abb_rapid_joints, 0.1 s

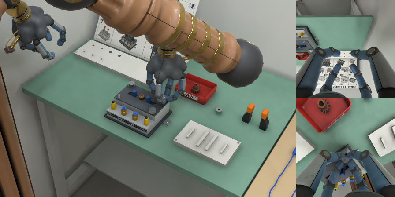R joints 34 53 -109 90 52 -75 -130, 572 -56 78, -1 0 -100, -95 -30 0, 18, tips 0 -18 178, 18 0 178, 0 20 179, -20 0 179. L joints 9 -37 3 144 3 -79 -48, 380 303 221, 46 7 -88, -72 61 -33, 50, tips 0 35 179, 35 0 179, 0 -35 179, -34 0 179. Torso joints 645. Base. Camera -348 -800 1102, 56 50 -66, 67 -74 0
T_ROB_R: MoveAbsJ [34.2,53.5,-109.2,90.1,52.1,-74.7,-129.8], vmax, fine, tool0;
T_ROB_R: g_MoveTo 17.8;
T_ROB_R: Set_thumb [0.0,-17.8,178.3];
T_ROB_R: Set_index [17.7,0.1,178.0];
T_ROB_R: Set_middle [0.3,19.6,179.0];
T_ROB_R: Set_ring [-19.6,0.4,178.9];
T_ROB_L: MoveAbsJ [9.2,-36.7,3.0,143.9,3.3,-79.3,-47.9], vmax, fine, tool0;
T_ROB_L: g_MoveTo 49.8;
T_ROB_L: Set_thumb [0.0,34.8,179.2];
T_ROB_L: Set_index [35.0,0.0,178.9];
T_ROB_L: Set_middle [0.0,-34.6,178.9];
T_ROB_L: Set_ring [-34.1,0.0,178.7];
Set_torso [644.7];
Set_base [0.0,0.0,0.0];

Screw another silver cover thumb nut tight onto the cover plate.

T_ROB_R: MoveAbsJ [34.2,53.4,-109.3,90.0,52.0,-74.6,-129.8], vmax, fine, tool0;
T_ROB_R: g_MoveTo 0.0;
T_ROB_R: Set_thumb [0.0,7.2,162.8];
T_ROB_R: Set_index [-16.5,0.0,154.7];
T_ROB_R: Set_middle [0.3,-16.1,154.6];
T_ROB_R: Set_ring [16.7,0.4,154.4];
T_ROB_L: g_MoveTo 49.1;
T_ROB_L: Set_thumb [0.0,34.5,178.3];
T_ROB_L: Set_index [34.9,0.0,178.5];
T_ROB_L: Set_middle [0.0,-34.4,178.4];
T_ROB_L: Set_ring [-34.4,0.0,178.4];
Set_base [-0.1,0.0,0.0];
